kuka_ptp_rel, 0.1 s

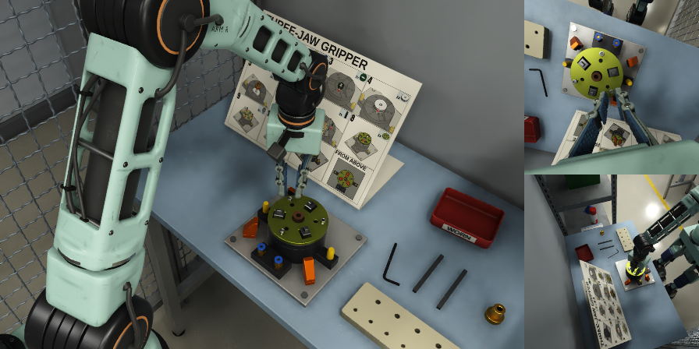R joints -17 27 -10 108 6 46 152, 487 71 127, 0 0 -100, -53 85 0, 18. Torso joints 405. Base. Camera -28 -317 867, 50 45 -74, 67 -74 1

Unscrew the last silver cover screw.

PTP_REL {A1 0.05, A2 0.37, A3 0.04, A4 0.05, A5 0.10, A6 -0.43, A7 -0.09}
